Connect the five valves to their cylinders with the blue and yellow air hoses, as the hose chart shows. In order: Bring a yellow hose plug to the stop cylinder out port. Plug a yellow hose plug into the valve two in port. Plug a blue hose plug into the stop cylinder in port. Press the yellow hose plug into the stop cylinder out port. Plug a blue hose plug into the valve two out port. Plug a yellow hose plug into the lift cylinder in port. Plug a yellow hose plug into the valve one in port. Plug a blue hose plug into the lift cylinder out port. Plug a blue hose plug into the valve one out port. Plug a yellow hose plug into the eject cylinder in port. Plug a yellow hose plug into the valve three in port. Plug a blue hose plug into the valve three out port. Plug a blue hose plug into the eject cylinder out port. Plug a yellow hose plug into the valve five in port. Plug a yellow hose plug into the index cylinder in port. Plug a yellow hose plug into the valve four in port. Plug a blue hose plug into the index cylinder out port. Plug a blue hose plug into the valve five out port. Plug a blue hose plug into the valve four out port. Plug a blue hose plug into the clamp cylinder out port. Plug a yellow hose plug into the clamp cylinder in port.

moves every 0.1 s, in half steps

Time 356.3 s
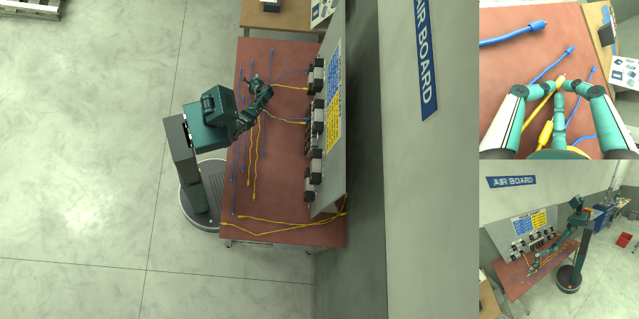C572 R541999548505556583588458523013t500485652i513507652m487508652e522969450

R498508495488504502500t500512494i485491491m515491491
R497506497488504502500
R496506499492502503500t500507497i490494494m509495495
R498504499495500502500t500506498i491495495
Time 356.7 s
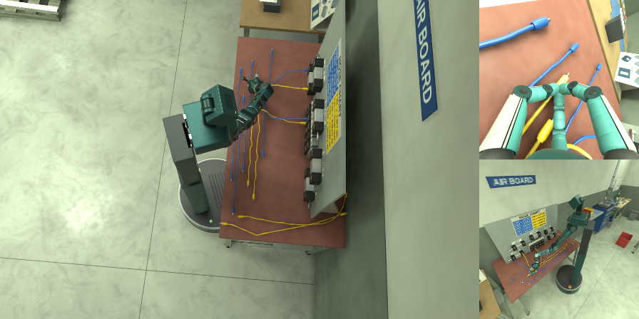C572 R541999547506562578589461524000t500492649i506504649m494503648e522968451

hold
Rm507496496
Rt500503499i493496497m505497498
Rt500501500i496498499m502499499
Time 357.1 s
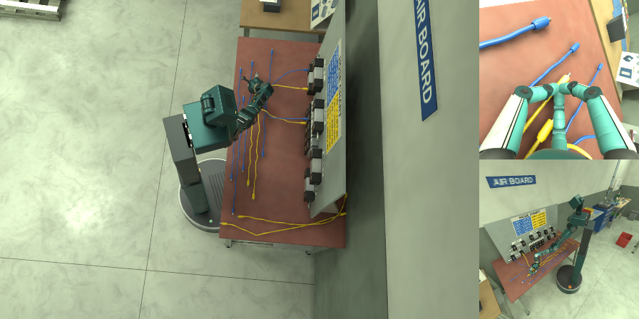C572 R541999547506562578589461524000t500492650i506504650m494503649e522967452

Rt500500501i498499499m501500500
Rt500499501i499500500m499501501
Rt500498501i500500501m498501501
Ri500500501m498501502
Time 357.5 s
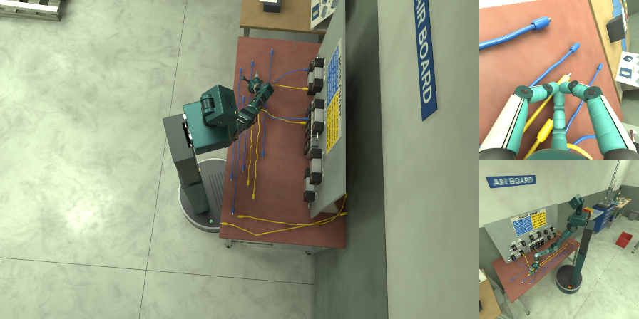C572 R541999547506562578589461524001t500490651i508505651m493504650e522967452

Ri500500501m497502502
Rt500499501
Rt500496501i504502501m494503503
Rm493504503
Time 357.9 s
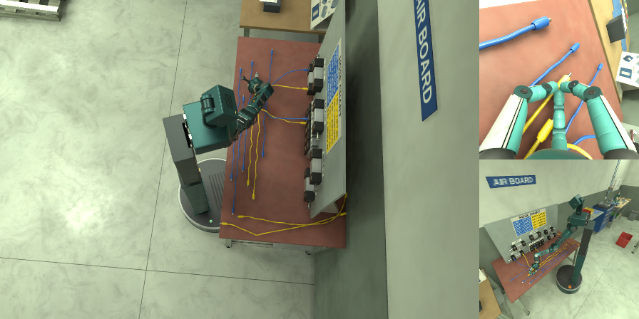C572 R541999547506562578589461524005t500488652i510506652m493504650e522967452

R500500500m492505503
Rm492505503
Rm492504503
Rm493504503
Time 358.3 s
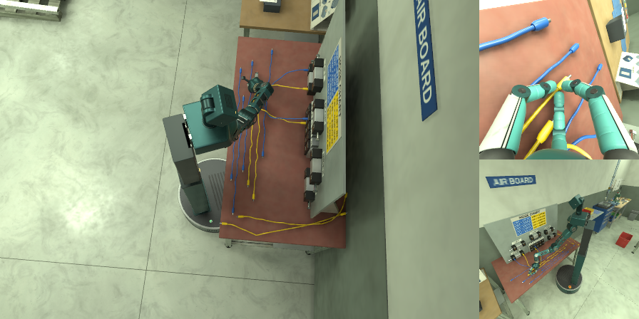C572 R541999547506562578589461524011t500486652i512507653m488507652e522967452

hold
hold
hold
R501504498497500501500
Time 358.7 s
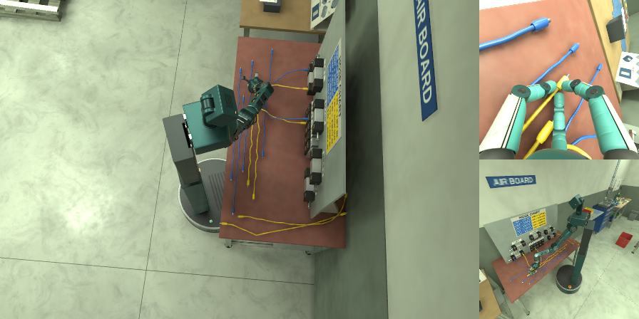C572 R541999548506563578589461525013t500486652i512507653m486508653e522967452

R501504498496502500500m498501501
R500506500491502501500
R501506498488502502500
R501506498488502504500m499501501
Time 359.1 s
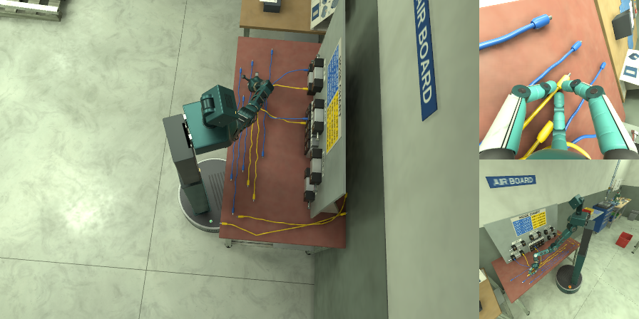C572 R541999547507567574589463526012t500486652i512507653m487507653e522966454

R501506498490502503500
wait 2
Rt500499501m498501501
hold
R499504497
R501502498
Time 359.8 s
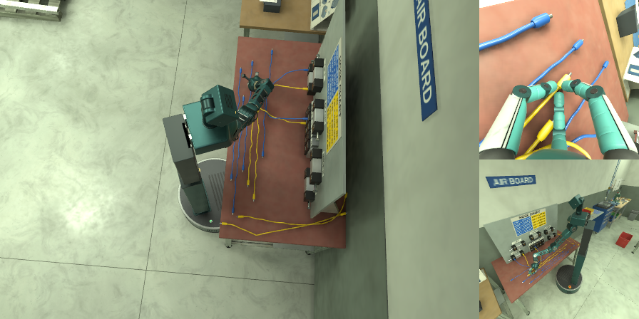C572 R541999547507569572590464526011t500487652i512507653m488507653e522965455

Rm499501501
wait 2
Rt500498501
R503504499t500502501i497498500m503499500
R502504501t500504501i495497500m505497500
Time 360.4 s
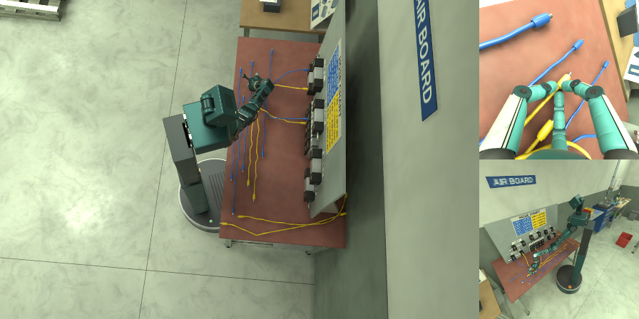C572 R541999547506570572590464526010t500487652i512507653m488507653e523965455

Rt500505500
R502504501t500506500i495497500m506497500
Rt500502499i499499499m507496499
Rt500504498i495497497m506497497
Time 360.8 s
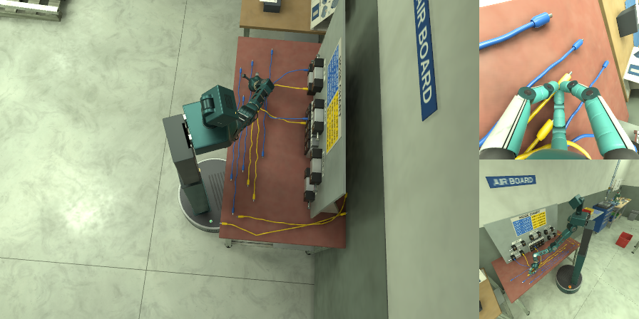C572 R541999547506569572590464526004t500490654i509505654m491505655e523964455

Rt500509495i489494494m511493493
Rt500511496i490494495m512493493
R500506500t500511495i489494494m513492492
Rt500512495i489494494m514492492
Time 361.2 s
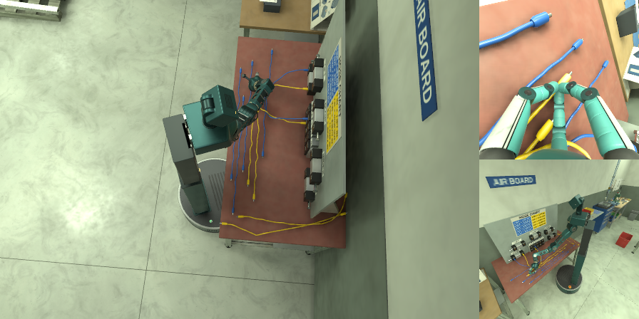C572 R541999547507569572590464526001t500491654i506503652m491505654e523964455

Rt500512494i488493493m515491491
Rt500513493i487493492m516491490
Rt500514493i487492492m517490489
Rt500515492i486492491m518490488
R500502500i485491490m519489487
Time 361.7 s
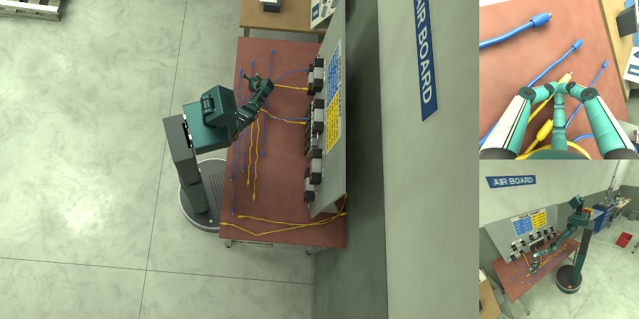C572 R541999547507569572590464526000t500491654i505503652m492505654e523964455

R500496500t500516491i484491489m520489486
R501490503t500514493i487493492m517490489
R500486500t500510495i494496496m512493492
Rt500509496i496497498m511494494
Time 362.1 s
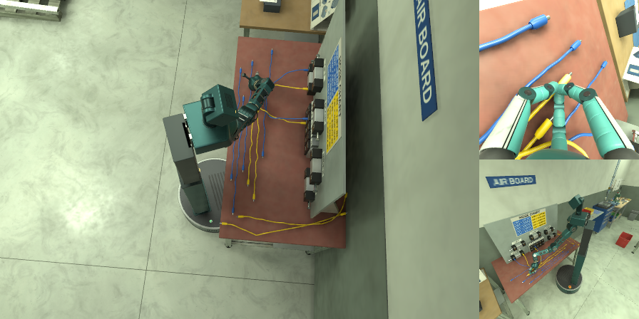C572 R541999548506570571590465527000t500491654i502501651m492505654e522965455

R501496498
Ri495497497
hold
hold
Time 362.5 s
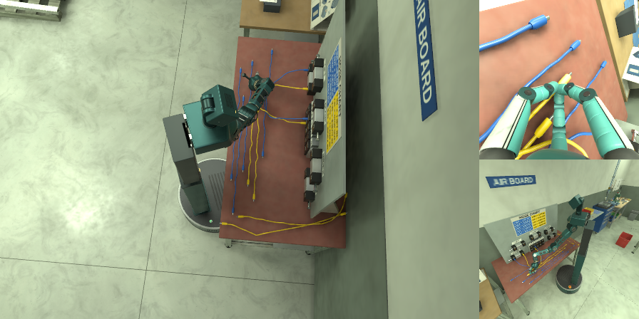C572 R541999547506570571590465526000t500491654i503501651m492505654e522965455

hold
R500498500
R501492498500502500500
R501482496500504500500
R501466492500508500500
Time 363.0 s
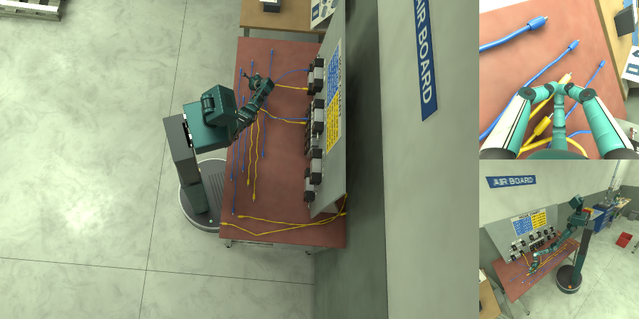C572 R542999547507570571590465525000t500491654i503501651m492505654e522966453

R504450491503512499500
R506440490503516499500
R510436491503518499500t500511495i493496496m513493492
R513438494503520499500t500512494i492495495m515492491
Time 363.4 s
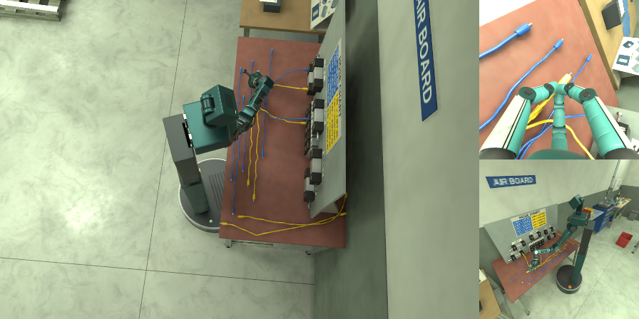C572 R543999545516569571592464515000t500491654i502501651m492505654e519971449

R517446496502522501500t500513493i490494494m516491490
R520448497502526501500t500512494i492495495m515492491
R523452496502528501500t500509495i495497497m511494493
R526454495501528498500
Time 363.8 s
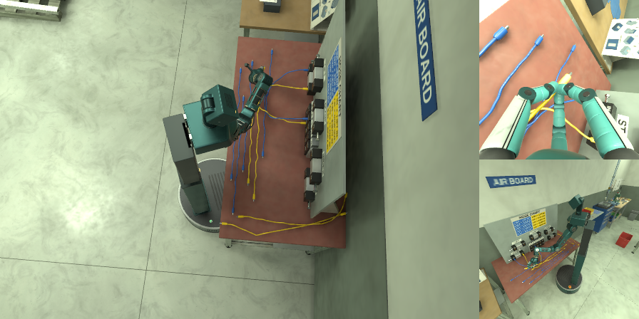C572 R548999544528568568593464498000t500491654i502501651m492505654e518972447

R529454496501530498500
R533454498503532499500
R537458498503532499500
R539462498500532500500
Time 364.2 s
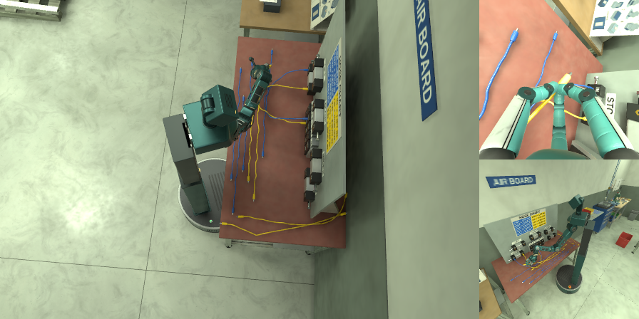C572 R555994543543567560590463477000t500491654i502501651m492505654e517971449

R539464498500532500500
R539466498501532498500
R541466499501532498500
R541468499500532500500
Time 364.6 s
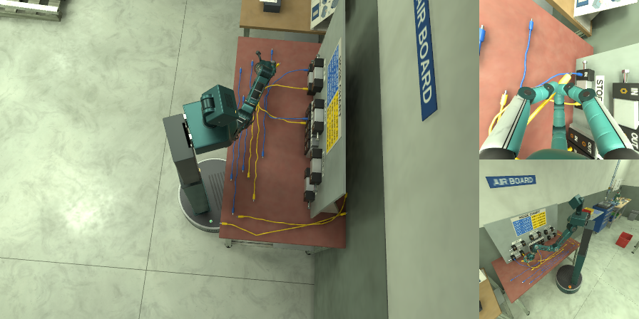C572 R564986543556567549582463456000t500491654i502501651m492505654e519968453

R540472496500532500500
R542474497500532500500
R545474500500534500500
R549474502500536500500
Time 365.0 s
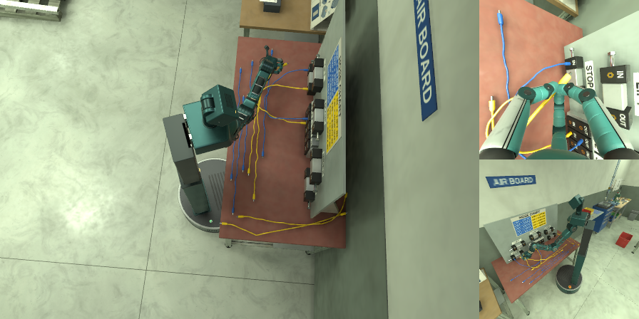C572 R574981542566567534569463438000t500491654i502501651m492505654e521963458

R551474503500538500500
R554474504501538498500t500510495m512493493
R554476506501538498500t500512495i493496496m514492492
R552480505501536498500t500513493i491495494m515491490
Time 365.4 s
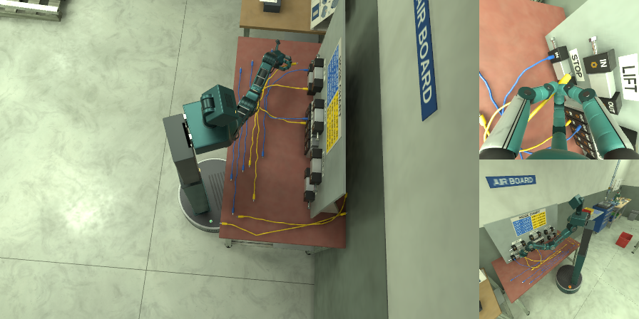C572 R585976542573567514550463421000t500491654i502501651m492505654e524955465

R549482506500534500500t500514493i490494493m517490489
R544484502500528500500t500515492i488493492m519489488
R540486501501522498500t500517491i487492490m520488486
R534492501501514498500t500515492i489494492m518490488
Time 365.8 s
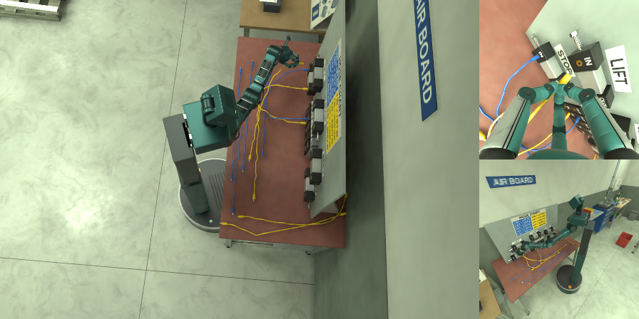C572 R595972543574567499532463413000t500491654i502501651m492505654e528944471

R529498498t500513493i491495494m516491490
R520508497500502500500t500512494i492496495m514492491
R514514497t500509495i495497497m511494493
R509512499
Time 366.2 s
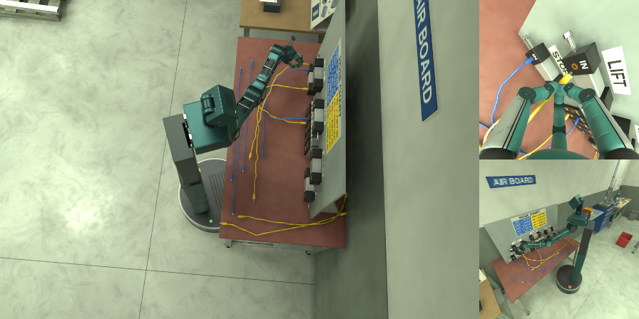C572 R600973542574567496528463412000t500491654i502501651m492505654e531940472

R504510500
hold
Rt500510496
hold
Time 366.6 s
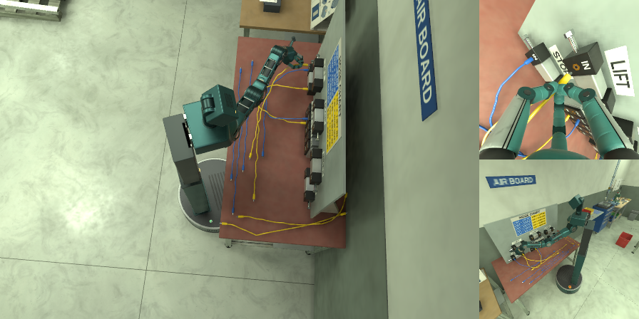C572 R600975542575567496529463412000t500491654i502501651m492505654e531941472

hold
hold
hold
R507500498
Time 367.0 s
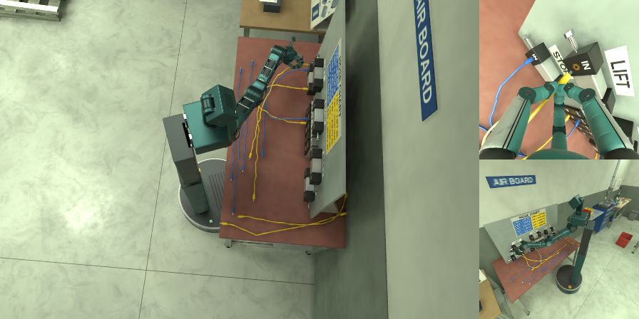C572 R600975542575567496529463412000t500491654i502501651m492505654e531941471

R513498499499500502500
R518498498501502503500
R518498498501502503500
R514498497
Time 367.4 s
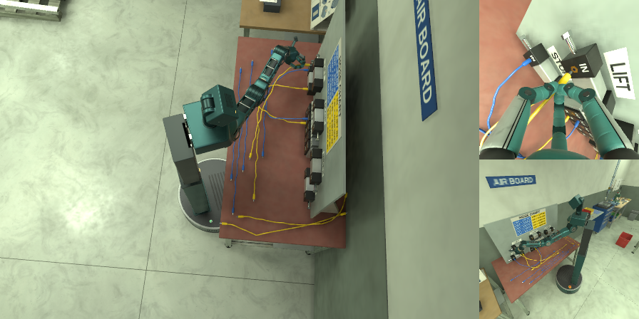C572 R603975542574568496528464411000t500491654i502501651m492505654e533938472

R510496497
R507500498
R506500500
R506500500
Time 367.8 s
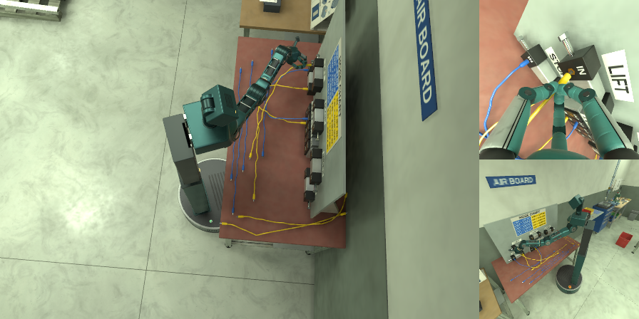C572 R605974542573568496528464411000t500491654i502501651m492505654e534936472

R507500498
R507498498
R509498499
R510498497t500510495m512493493
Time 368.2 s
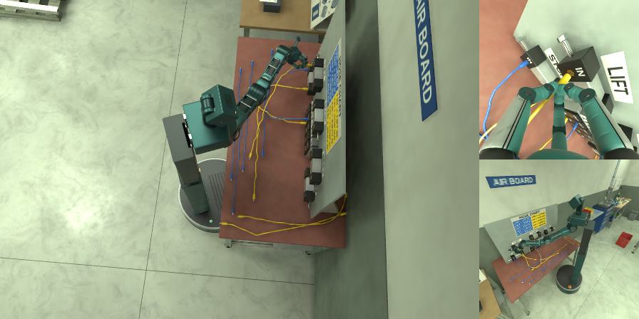C572 R606974542573568496529464411000t500491654i502501651m492505654e535935472

R512500496t500512494i493496496m514492492
Rt500513493i491495494m515491490
Rt500514492i490494493m517490489
Rt500515492i488493492m519489488
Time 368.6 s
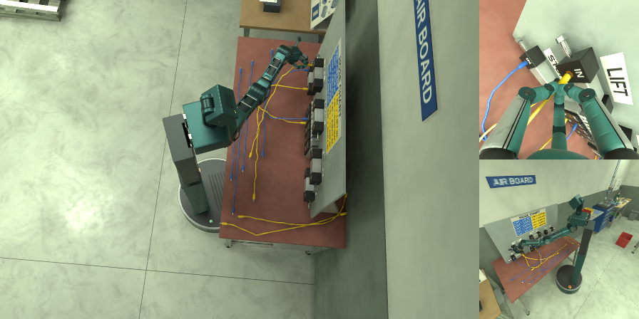C572 R607974542573568496529464411000t500491654i502501651m492505654e536934472

Rt500517491i487492491m520488487
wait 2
R503502499t500514492i489494492m518490488
R500502500t500506495i499499497m508495493
Rt500496498i509505501m497502497
Rt500492499i513507502m493504499
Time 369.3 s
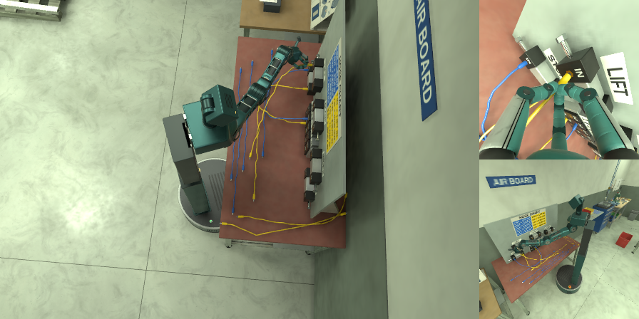C572 R607974542573568496528464411000t500490653i503502649m491505653e535935472

R501502498500500496500t500492500i513508503m493504499
R498504499498502488500
R496506499498502484500t500498500i503502501m498501500
R496506499500500483500
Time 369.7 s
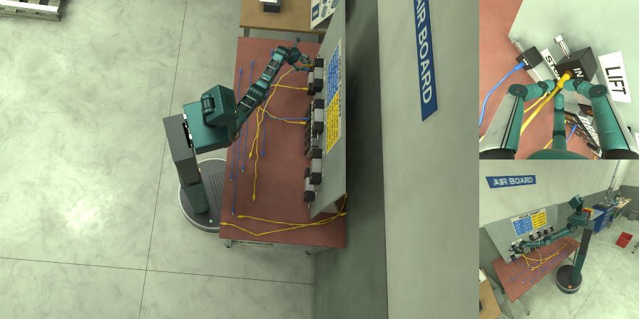C572 R607975541578563494525461411019t500482652i515509652m485509652e533937472

R499508497500500485500t500501500
R499506497500502485500
hold
R498500499500500496500
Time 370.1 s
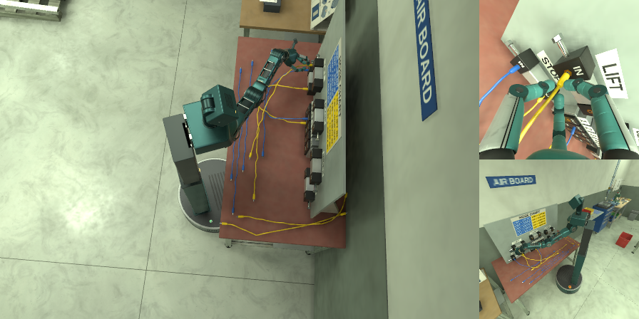C572 R607976541583555494521459411019t500483652i515509653m485509652e531942471

hold
R500502500t500503500i497498500m502499501
Rt500505500i495497500m503498501
Rt500505500m504498500
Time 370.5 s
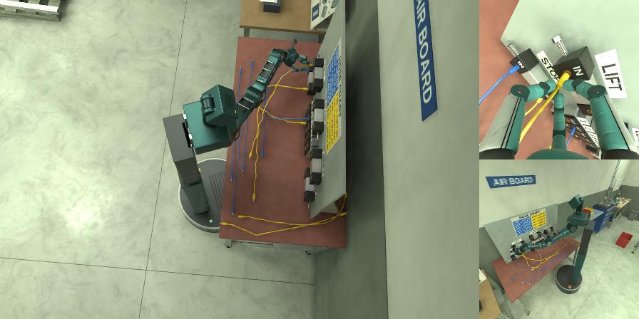C572 R607976541584554494521458411015t500485652i513508653m486508653e531942471

Rt500501500i498499499
Rt500505498i493496497m507496497
Rt500501500i499499500m502499500
hold
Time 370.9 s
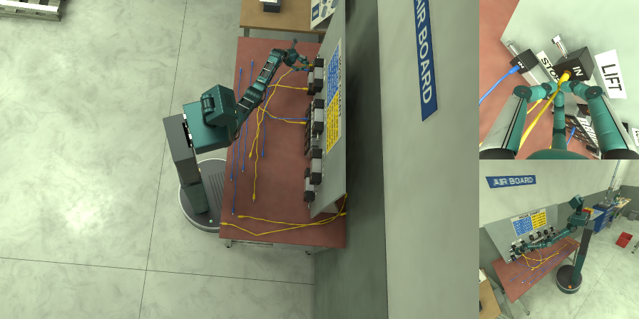C572 R607976541584554494521458411007t500488652i510506652m490506652e531942471

Rt500503498i496498498m503498498
Rt500507497i492496496m508496496
hold
hold
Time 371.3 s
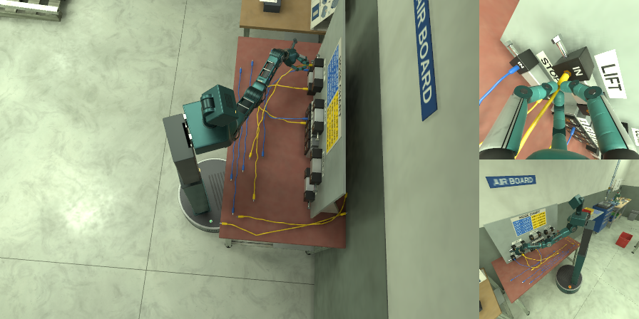C572 R607976541584554494520458411006t500488652i510506652m490505652e530942471

Rm506497497
Rt500504498i495497497m504497498
R503502499t500503498i496498498m503498498
R505504498t500503499i497498499m502499499
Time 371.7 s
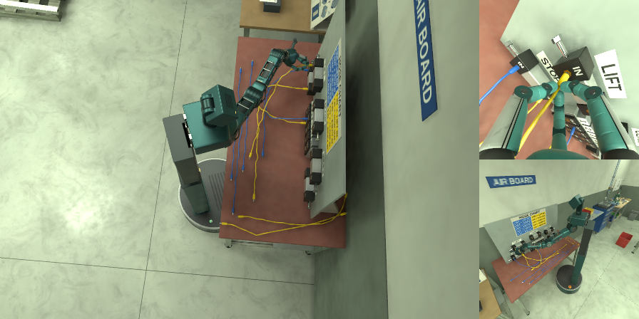C572 R607976541584554494521458411007t500488652i510506652m490506652e530942471

R510502497t500502499i498499499
R513502499
R516502498
R516502498
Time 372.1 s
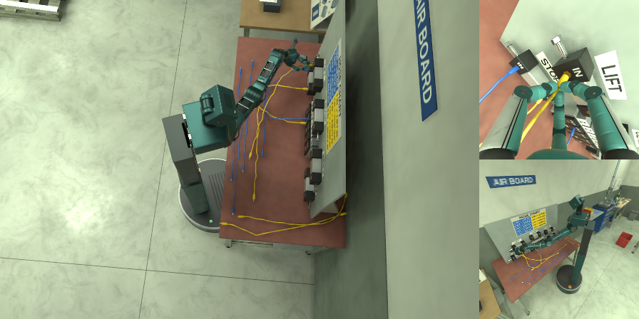C572 R608976541584554494521458411007t500488652i509505652m490506652e531941471

R514502497t500503499i497498499
Rt500504498i496498498m505497498
R512502496
hold
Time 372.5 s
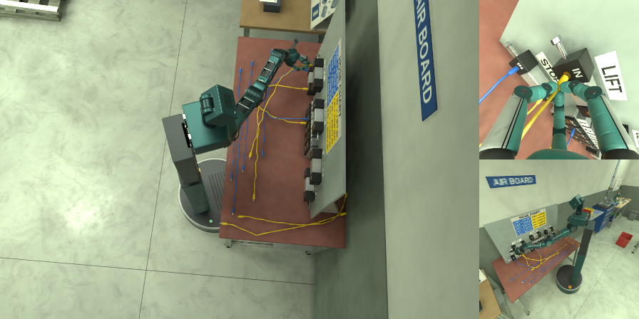C572 R608976541584554494521459411006t500488652i509505652m490505652e532940471

hold
R514502497t500505498i495497498
R515500495m505497497
R515500495
hold
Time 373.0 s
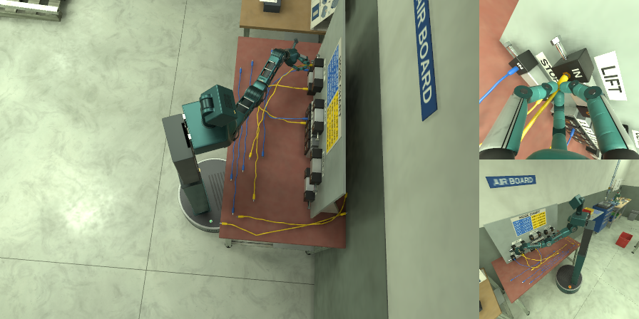C572 R608976541584554494521459411005t500488652i509505651m491505652e532940471

hold
hold
Rm505497498
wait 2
R517500496t500504498
Rm504497498
Ri496498499
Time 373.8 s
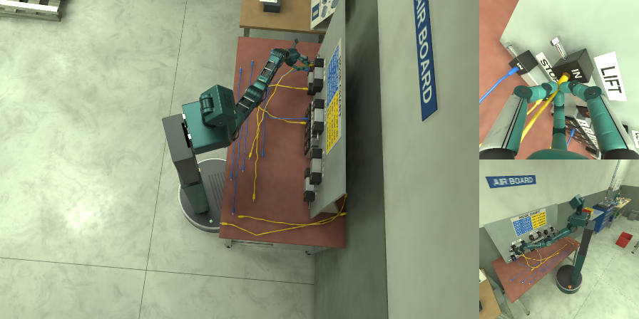C572 R608975541584554494521459411005t500488652i509505651m491505652e532940471

Rt500504499
Ri496498498
R517502496
Ri497499499m504498498
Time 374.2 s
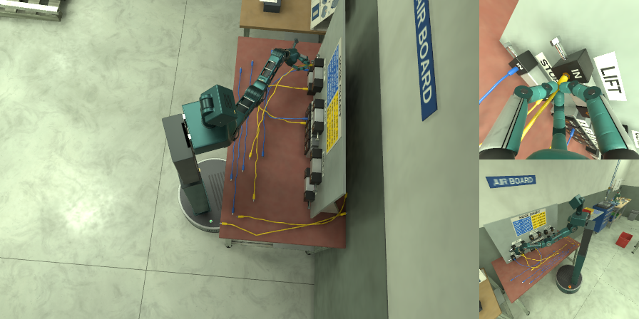C572 R608975541584554494521459411005t500488652i508505651m490506652e532940471

Rt500503499i498499500m503498499
Rt500502499i499500500m502499499
hold
Rm501499499
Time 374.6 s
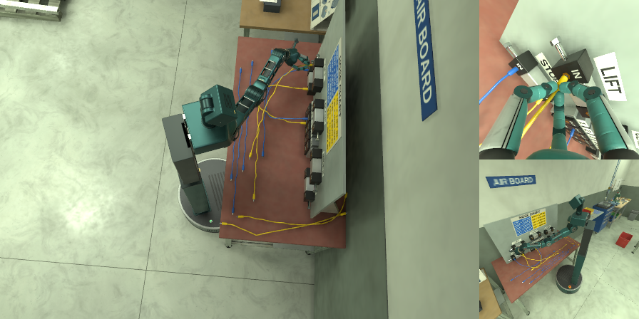C572 R609975541584554494521459411006t500488653i508505651m490506652e532939471

R517500494i500500501
R517500494
Rt500503499i499499500m503498499
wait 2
Rt500503499i500500499m503499499
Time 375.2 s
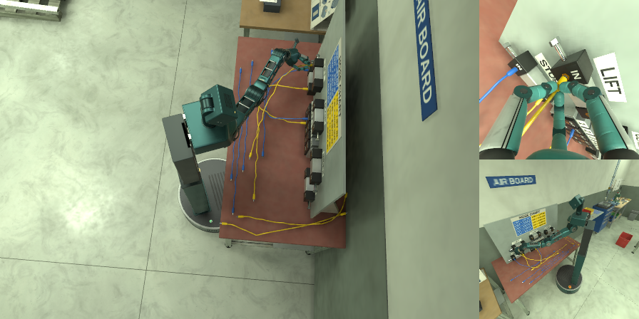C572 R609975541584555494521459411006t500487653i508505652m489506652e532939471

hold
Rt500502499m502499499
Rt500503499
Rt500504498i498499499m504497498
Rt500506498i495497498m507496497
Rt500507497i494496497m508495496
hold
R515500495
R517498496i496497498m507496497
Rt500506498i496498498m506496497
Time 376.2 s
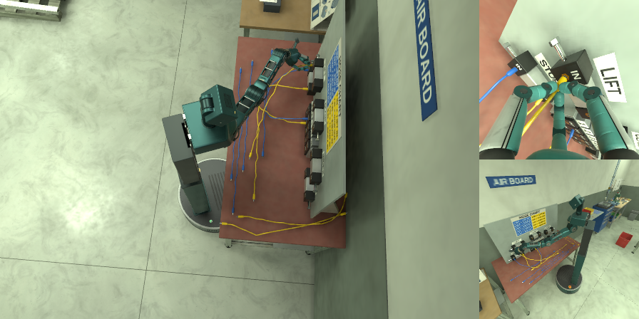C572 R609975541584555494521459411006t500488652i507504651m490506652e533939472

Rt500505498
Ri497499499m505497498
Ri498499499
Rt500504498m504498498
Rt500504499i499500500m504498499
Rt500503499m503498499
Rt500504498m504498498
Rt500503499m503498499
R517500496i501500500
R521498495
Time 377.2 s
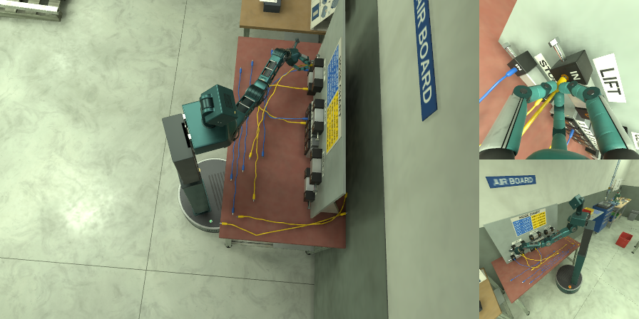C572 R610975541584555494521459411006t500487653i507504651m489506653e533938472

hold
Rm503498499
R517500496
Ri501501501m503498499
Rt500503499
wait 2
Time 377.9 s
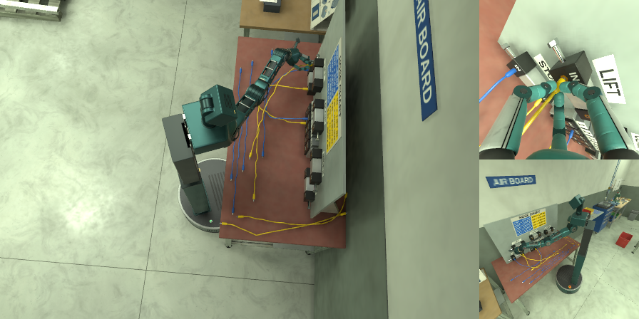C572 R610975541584555494521459411009t500486653i508505652m488507653e533938472

R519500495
R521500495
R521500495m503498499
hold
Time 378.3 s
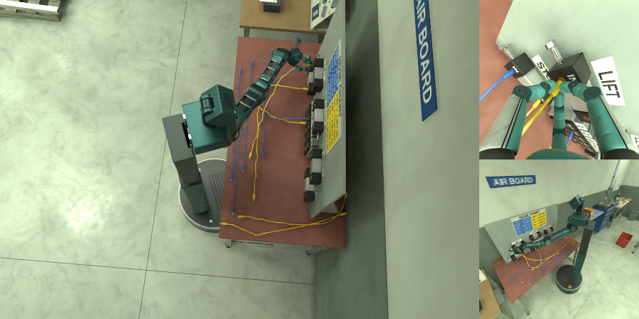C572 R612975541584554494521459411010t500485654i509505652m487507654e534936472

hold
hold
hold
R503500499500500500500
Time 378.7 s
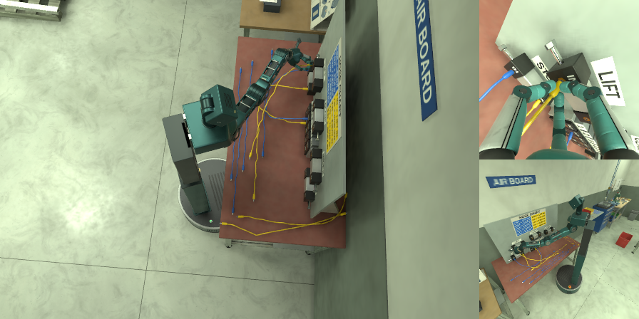C572 R612975541584554494521459411010t500485654i509505652m487508654e534936472

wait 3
Rt500503499m502499499
Rt500501500m501500500
Rt500499500m499500500
R503502499t500498500i502501500m499501500
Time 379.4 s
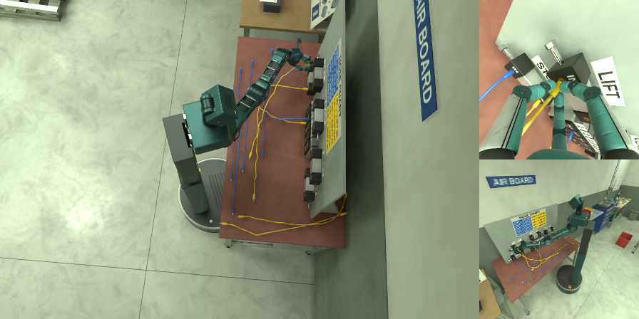C572 R612975541584554494521459411011t500484654i509505652m486508654e534937472

Rt500498500i503502500m498501500
Rt500497500i503502500m497502500
Rt500494499i507504500m495503499
Rt500496499m497502499
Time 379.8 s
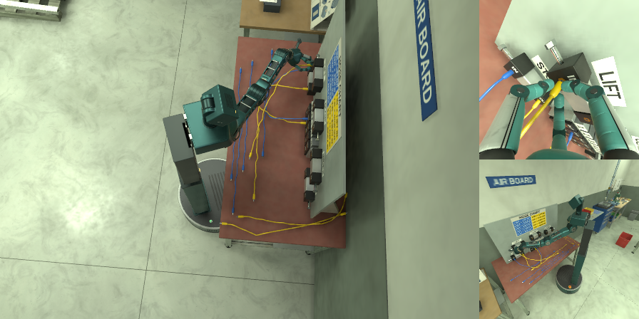C572 R613975541584554494521459411019t500480654i512507652m483510654e534937472

Rt500499499i505503501
Rt500501499
Ri502501500m500500499
hold
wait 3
